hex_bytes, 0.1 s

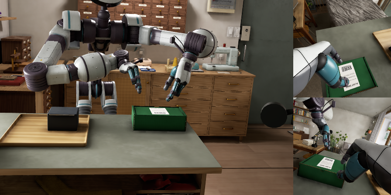R -18 354 1596, 37 79 -49, 0 -53 -85, 14, tips 21 34 153, 23 82 155, 9 54 93. L 113 333 1448, -46 83 30, -12 -39 91, 37, tips 21 -18 153, 21 -98 155, 9 -54 93. Base. Camera 1361, 1 24 97, 100 -6 0

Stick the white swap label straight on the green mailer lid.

79E85976F8DF848820C408007D38007FB8288008008008007598E677B8DE7ED8649DE800800800800800800800800800800800800
